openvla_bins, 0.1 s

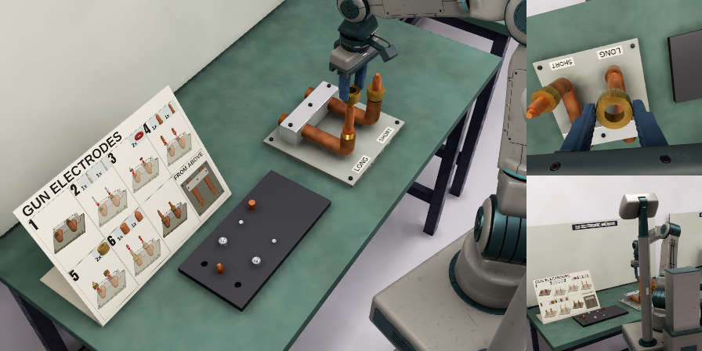R 194 -189 1406, 3 67 74, -69 55 -47, 41. Camera 1979, -3 -66 -75

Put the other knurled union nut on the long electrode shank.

128 132 132 128 128 128 72
